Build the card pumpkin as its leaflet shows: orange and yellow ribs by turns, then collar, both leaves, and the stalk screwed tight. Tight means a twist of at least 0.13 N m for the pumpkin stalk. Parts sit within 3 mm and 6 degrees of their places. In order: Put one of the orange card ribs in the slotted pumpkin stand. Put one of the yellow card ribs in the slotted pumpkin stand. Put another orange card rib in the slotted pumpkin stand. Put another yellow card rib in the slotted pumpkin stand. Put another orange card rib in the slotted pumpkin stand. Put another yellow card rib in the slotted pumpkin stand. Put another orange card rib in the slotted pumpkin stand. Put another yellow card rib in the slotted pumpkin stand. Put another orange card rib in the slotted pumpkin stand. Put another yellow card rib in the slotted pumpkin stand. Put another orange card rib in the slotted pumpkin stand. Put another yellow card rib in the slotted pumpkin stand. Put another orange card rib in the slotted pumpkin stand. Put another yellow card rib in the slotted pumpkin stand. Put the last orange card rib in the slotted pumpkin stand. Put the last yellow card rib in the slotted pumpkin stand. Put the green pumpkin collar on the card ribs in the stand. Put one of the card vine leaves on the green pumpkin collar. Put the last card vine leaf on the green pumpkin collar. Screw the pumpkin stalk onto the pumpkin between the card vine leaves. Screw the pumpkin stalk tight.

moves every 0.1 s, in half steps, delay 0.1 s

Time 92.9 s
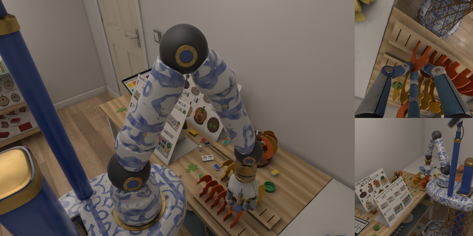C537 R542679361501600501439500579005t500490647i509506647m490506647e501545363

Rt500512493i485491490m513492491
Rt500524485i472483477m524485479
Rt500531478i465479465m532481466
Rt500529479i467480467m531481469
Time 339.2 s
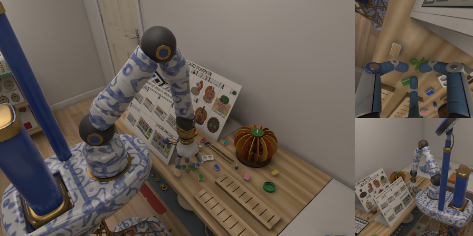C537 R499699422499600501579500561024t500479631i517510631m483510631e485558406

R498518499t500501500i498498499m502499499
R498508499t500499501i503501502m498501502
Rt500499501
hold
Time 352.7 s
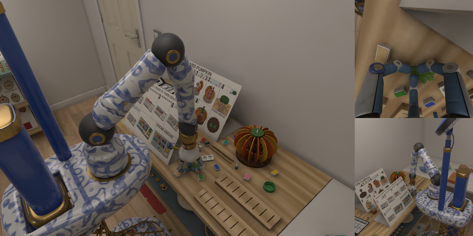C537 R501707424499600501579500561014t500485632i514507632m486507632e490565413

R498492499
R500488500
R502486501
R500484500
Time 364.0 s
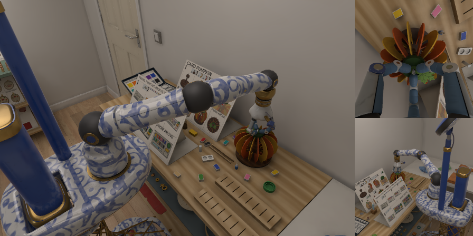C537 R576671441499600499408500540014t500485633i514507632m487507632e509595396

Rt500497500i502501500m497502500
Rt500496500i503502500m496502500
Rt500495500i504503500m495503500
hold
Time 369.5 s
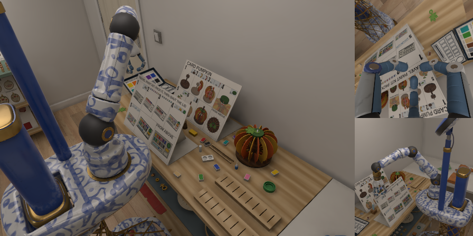C537 R434631524498600500548501588028t500478633i519511633m481511633e453557446

R416526545501528498500
R418526542502528501500
R420530539502528501500
R425542539503526500500
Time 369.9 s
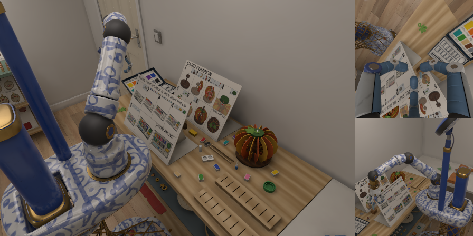C537 R416637534499600500566501575028t500478633i519511633m481511633e443565458

R436556538503522500500
R446570530502516501500
R463582520502510501500
R482590512503506500500
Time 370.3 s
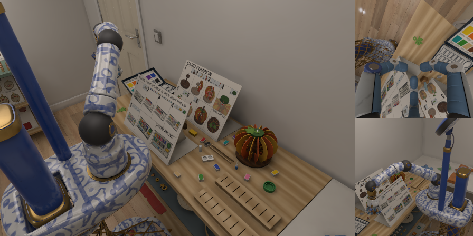C537 R401649542499600500578501563028t500478633i519511633m481512633e432576468

R493596507
R498596506e505544521
R498596506
R498600503
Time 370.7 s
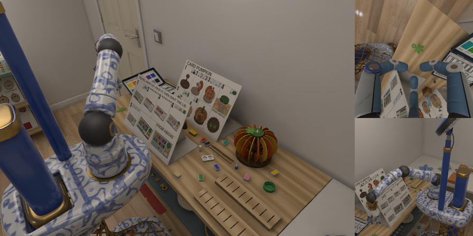C537 R397669544500600501580500560028t500478633i519511633m481512633e430585473

R496596499
R497586500
R499572502
R499560502
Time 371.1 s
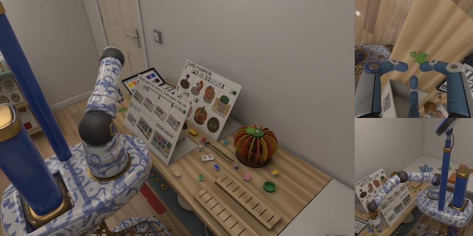C537 R397690544500600501579500561028t500478633i519511633m481512633e428596477

R497542500
R498528499
R500514500
R500506500
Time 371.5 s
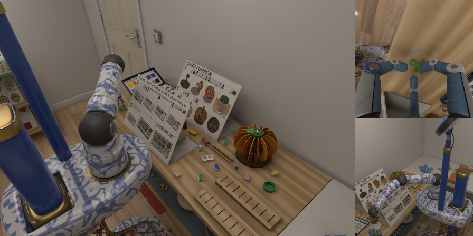C537 R396701544499600501579500561028t500478633i519511633m481512633e427603478

R500500500
hold
hold
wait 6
R495502496
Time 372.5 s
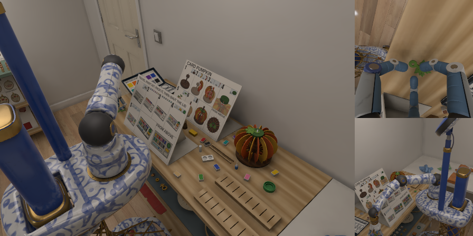C537 R396701545499600501579500561028t500478633i519511633m481512633e427603478

R491506496
R492510497
R497512498
R498512499
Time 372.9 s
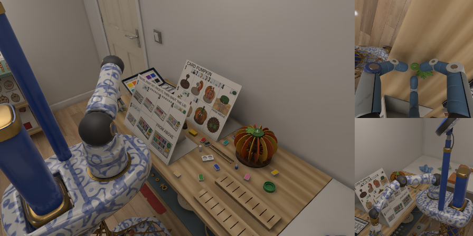C537 R395703544499600501579500561028t500478633i519511633m481512633e426604479

R500512500
R499512502
R499510502
R498506499
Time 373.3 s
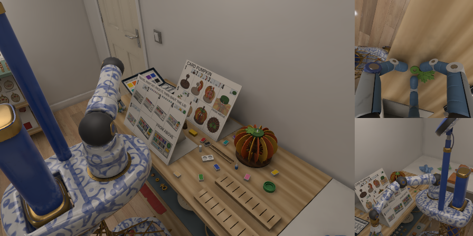C537 R395706544499600501579500561028t500478633i519511633m481512633e425606479

R500504500
R500504500m500499500
R500506500
hold
Ri501501500
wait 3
Rt500504501i497498501m504498501
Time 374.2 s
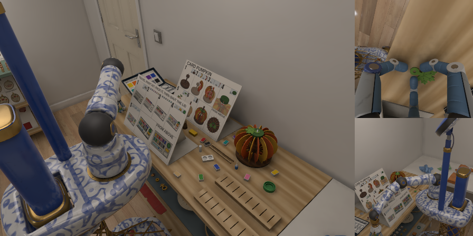C537 R394707544499600501579500561028t500478632i519511632m481511632e425606479

hold
Rt500504501i496498501
Rt500504500i496498500m504498500
Ri496498500m504498500
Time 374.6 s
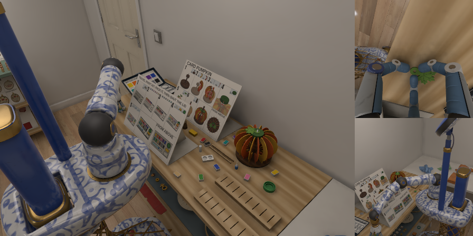C537 R394706544499600501579500561020t500482632i516509632m485509632e425606479

Rt500503500i496498500m504498500
Rt500503500i500500501m499500500
Rt500504500
Rt500501500
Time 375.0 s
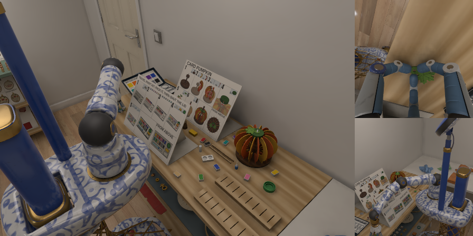C537 R394706544499600502579500561015t500486632i514508632m486508632e425606479

R500504500i497498499m504498499
R502502501t500501498i495496497m506497497
R502500501
R500496500
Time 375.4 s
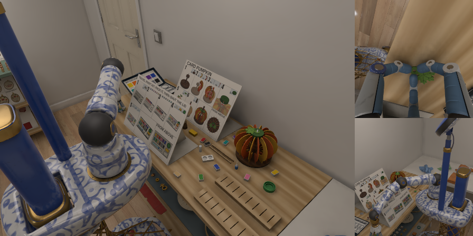C537 R395706544499600501579500561014t500486632i514507632m486507632e425606479

R501490498i495498498
R501484498
R500482500
R500482500
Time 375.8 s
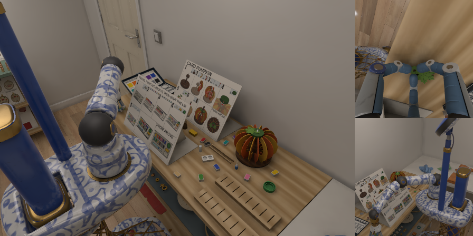C537 R395704544499600502579500561014t500486632i514507633m486507632e425605479

R500480500e508490499
R498480499
R500484497
R498490499
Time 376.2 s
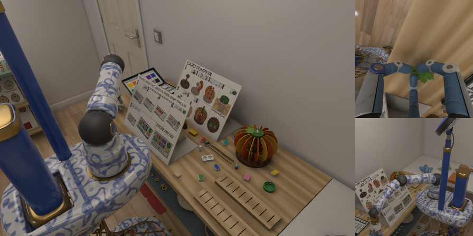C537 R394700544499600501579500561014t500486632i514507633m486507632e426602478

R500494500
hold
Rt500502499i494499496m505498498
hold
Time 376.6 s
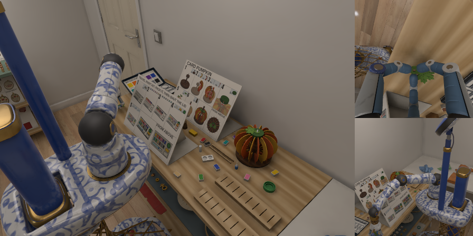C537 R394699544499600501579500561014t500486632i514507633m486507632e426601478

hold
R501490498
R501480498i495498497
R503464500
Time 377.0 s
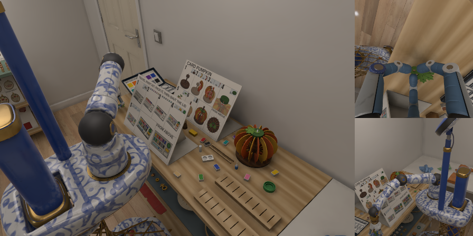C537 R394698544499600501579500561014t500486632i514508632m486507633e427601478

R502446501
R503428502m506499496
R506414502
R506406499
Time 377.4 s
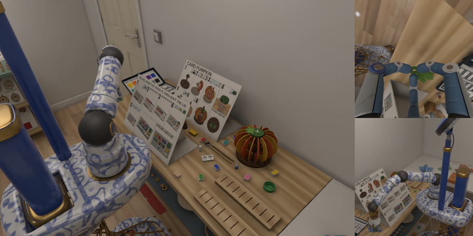C537 R395684544499600502579500561014t500486632i514507632m486507633e428594476

R505404496
R505402496e508462481
R508402499
R517404497497504500500
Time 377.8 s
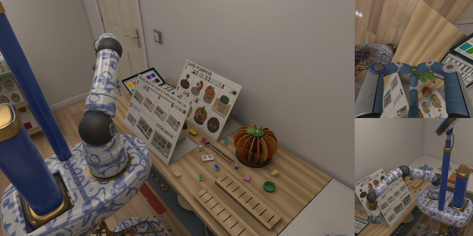C537 R396663544499600502579499561014t500486632i514507632m487507632e429583472

R526408492497508500500
R541420480500512500500
R558434468500518500500
R571448460498522499500
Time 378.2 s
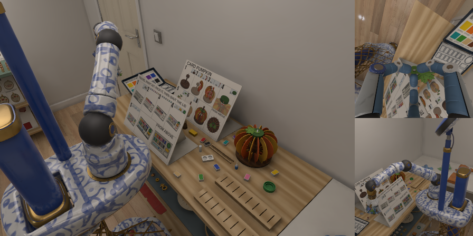C537 R404644541499600502584500555014t500486632i514507632m487507632e432574466

R582460458498522499500
R586466456497524500500m504498498
R586468453499526502500e545458448
R583470454500524500500e540460448
